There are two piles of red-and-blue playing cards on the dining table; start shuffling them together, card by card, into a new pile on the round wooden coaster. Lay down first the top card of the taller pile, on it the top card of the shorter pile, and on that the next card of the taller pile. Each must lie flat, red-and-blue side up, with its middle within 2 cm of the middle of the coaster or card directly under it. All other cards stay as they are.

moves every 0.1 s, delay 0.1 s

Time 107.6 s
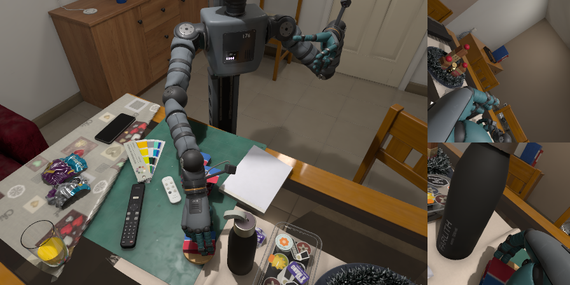C545 R491691347520597483492484402056t515510624i522581626m506581626r490540564l479539557e463641444 L564603452407494463463490593096t515512623i521394624m504394625r487393622l472396602e612663524

R499499503
Rt500502500i500499500m500499500
Rt500501500
Rt500499500i500501500m500501500
Rt500498500i500502500m500502500
Rt500498500i500503500m500503500
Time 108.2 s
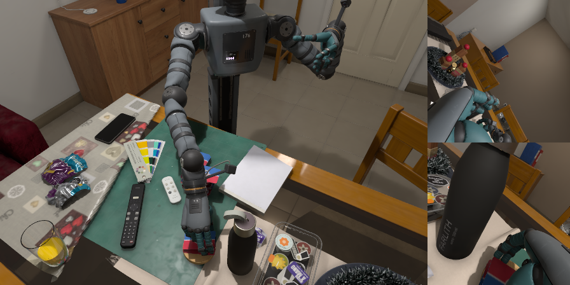C545 R491691347519597483492484402058t515509624i522582626m506582626r490540564l479539557e463641444 L564603452407494463463490593096t515512623i521394624m504394625r487393622l472396602e611663524

Rt500497500i500503500m500503500
Rt500496500i501505500m500506500r500500501l500500501
Rr500500502
Rl500500502
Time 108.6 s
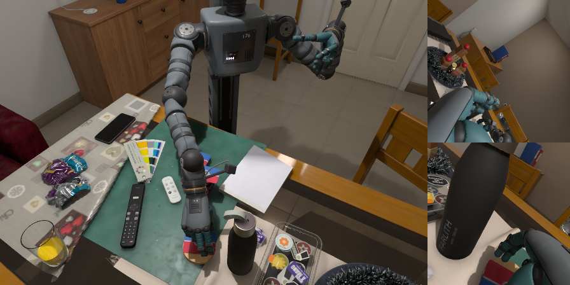C545 R491691347519597483492484402066t515506624i523587626m506587626r490540564l478539558e463641444 L564603452407494463463490593096t515512623i521394624m504394625r487393622l472396602e611663524

hold
Rr500500501
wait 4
R500498503
R500498504
hold
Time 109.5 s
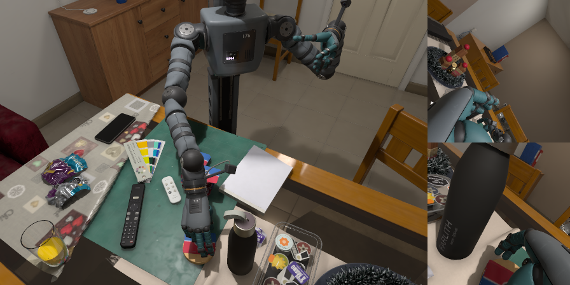C545 R491691348520597483493484402069t515505624i523588626m506589626r490540566l478539560e462641444 L564603452407494463463490593096t515512623i521394624m504394625r487393622l472396602e611663524

hold
hold
R500492502
R499484503
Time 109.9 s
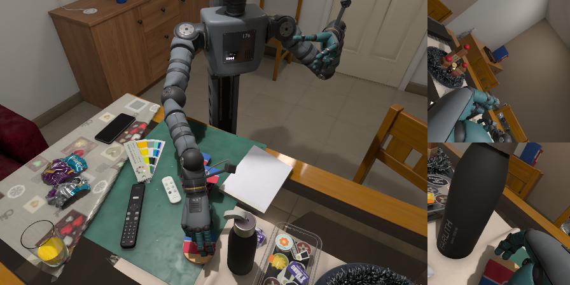C545 R491690348520597483492484402069t515505624i523588626m506589626r490540566l478539560e461641444 L564603451407494463463490593096t515512623i521394624m504394625r487393622l472396602e611663524

R498477505
R498473509
R498468517e475493504
R497469523e471493506
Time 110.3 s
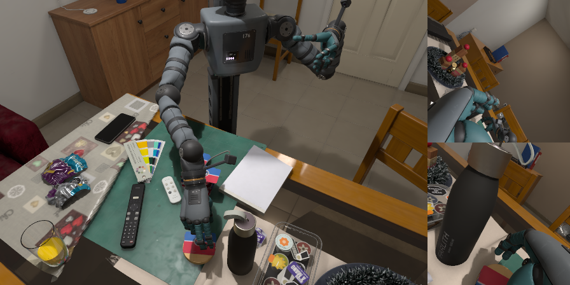C545 R491680350519597483492484402069t515505624i523588626m506589626r490540566l478539560e452639445 L564603451407494463464490593096t515512623i521394624m504394625r487393622l472396602e611663524

R497481517500500500500e483495504
hold
hold
R501500501
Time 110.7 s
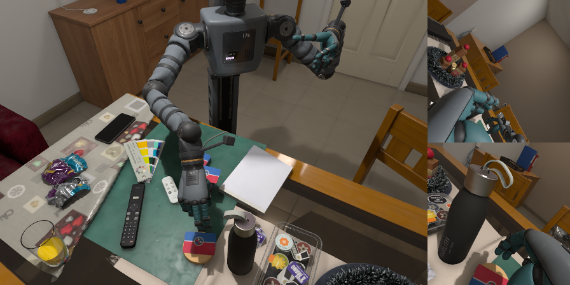C545 R490673355519597482492484402069t515505624i523588626m506589626r490540566l478539560e447637446 L564603451407494463464490593096t515512623i521394624m504394625r487393622l472396602e611663524

R501498504t500502500m500497500
R506495518502501502500t500508500i501494500m500492500
R511494533504501505500t500512500i501491500m500488500
R515496542505501506500t500511500i500490500m500488500
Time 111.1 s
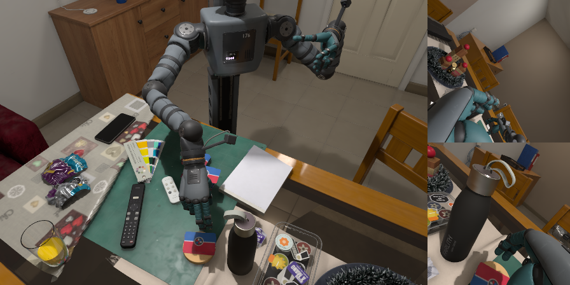C545 R492672361517597484492486401059t515510625i524585626m506583626r490540566l478539560e445638447 L564603451407494463464490593096t515512623i521394624m504394625r487393622l472396602e611663524

R516500546506501506500t500510500i500489500m500489500
R516503547506501507500t500508500i500494500m500494500
R516505545506501507500t500503500i500494500m500496500
R515508540505501506500t500503500
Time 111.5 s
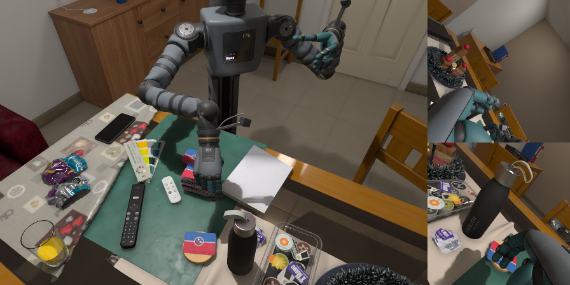C545 R498672380507599491491492401036t515522625i524573626m506571626r490540566l478539560e443639449 L564603452407494463464490593096t515512623i521394624m504394625r487393622l472396602e611663524

R512511533505501505500t500504499i500495499m500497499e505502498
R508513523504501503500t500502500i500499500m500500499
R504513514503501502500
R498508508t500499500i500501500m500501500
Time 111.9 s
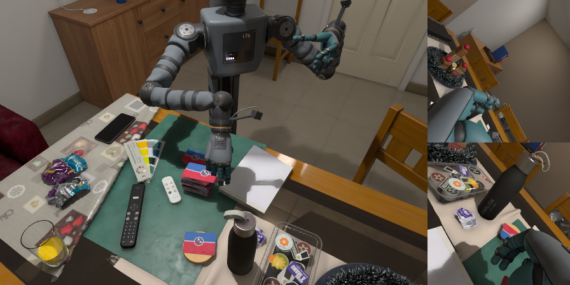C545 R503677393501600497490497401030t515524624i524569626m506569625r490540566l478539560e444641448 L564603452407494463464490593096t515512623i521394624m504394625r487393622l472396602e612663523

R493502505
R490500503
R490500503
R491499503
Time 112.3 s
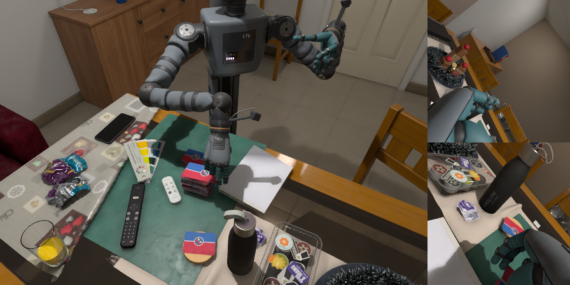C545 R500679395500600498490498401031t515524624i524570625m506570625r490540566l478539560e441641450 L564603452407494463463490593096t515512623i521394624m504394625r487393622l472396602e612663523

R491499503
R492500503
R493500503
R496500502
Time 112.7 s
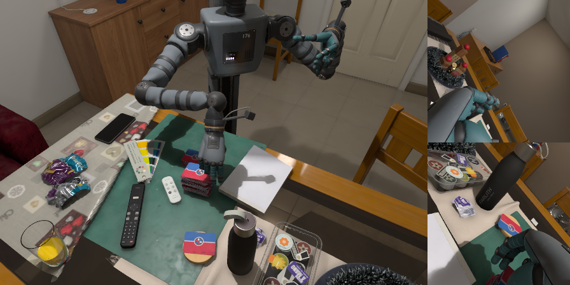C545 R497679396500600498490498401031t515524624i524570625m506570625r490540566l478539560e438641451 L564603452407494463463490593096t515512623i521394624m504394625r487393622l472396602e612663523

R498499501
R499499501
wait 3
R500500500
hold
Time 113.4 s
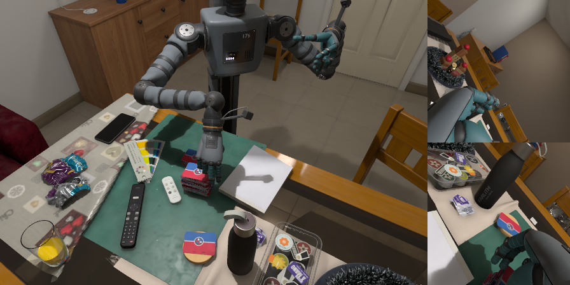C545 R496679396500600498490498401031t515524624i524570625m506570625r490540566l478539560e438641452 L564603452407494463463490593096t515512623i521394624m504394625r487393622l472396602e612663523

R499500500
hold
hold
hold
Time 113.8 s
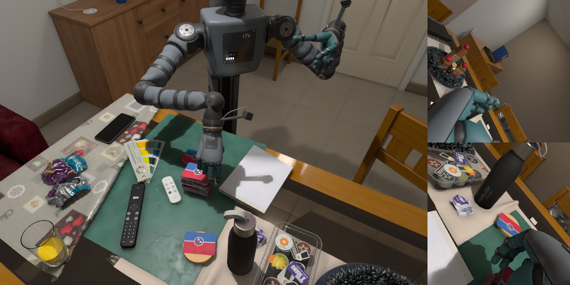C545 R496679395500600498490498401031t515524624i524570625m506570625r490540566l478539560e438641452 L564603452407494463463490593096t515512623i521394624m504394625r487393622l472396602e612663523

R503498500t500494500i500506500m500506500
R507495499t500488500i500512500m500512500
R508488499t500484500i500516500m500516500
R506480500499500501500t500485500i500515500m500515500
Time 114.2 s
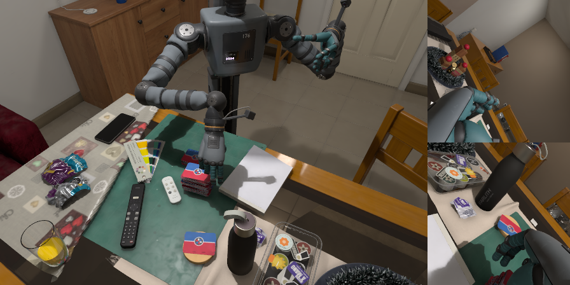C545 R498676395500600498490498401054t515513624i524581626m506581625r490540566l478539560e440640450 L564603451407494463463490593096t515512623i521394624m504394625r487393622l472396602e612663523

R501469505495500501500t500490500
R496460511492500501500
R492457517490500501500
R490459521489500501500e487484503
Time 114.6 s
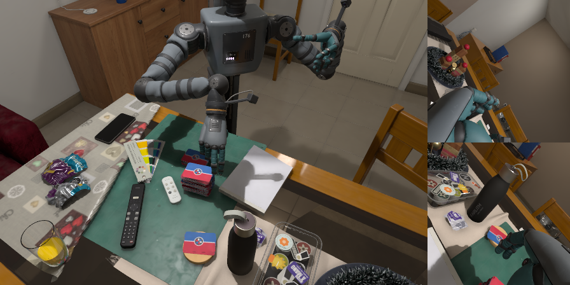C545 R497660398499599487490487401073t515503624i524591626m506591625r490540566l478539560e438635449 L564603452407494463464490593096t515512623i521394624m504394625r487393622l472396602e612663523

R490462522490500501500
R491467519491500501500
R494480512
R498494504499500500500
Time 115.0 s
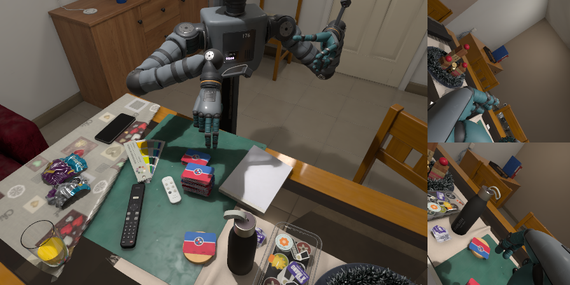C545 R493646405497597474490474404073t515503624i524591626m506591625r490540566l478539560e434630451 L564603452407494463464490593096t515512623i521394624m504394625r487393622l472396602e612663524

hold
hold
hold
hold
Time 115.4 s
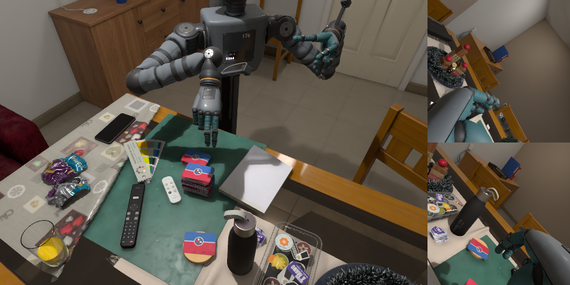C545 R494646405497597474490474404073t515503624i524591626m506591625r490540566l478539560e434630451 L564603451407494463463490593096t515512623i521394624m504394625r487393622l472396602e612663523

hold
hold
hold
hold
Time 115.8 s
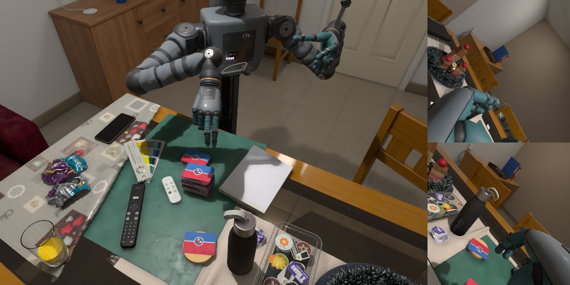C545 R494646405497597474490474404073t515503624i524591626m506591625r490540566l478539560e434630451 L564603452407494463463490593096t515512623i521394624m504394625r487393622l472396602e612663524

hold
hold
hold
hold
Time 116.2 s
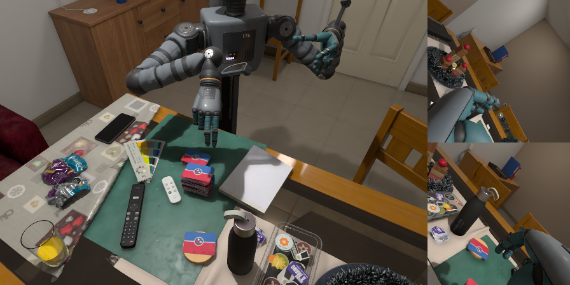C545 R494646405497597474490474404073t515503624i524591626m506591625r490540566l478539560e434630451 L564603452407494463463490593096t515512623i521394624m504394625r487393622l472396602e612663524

done
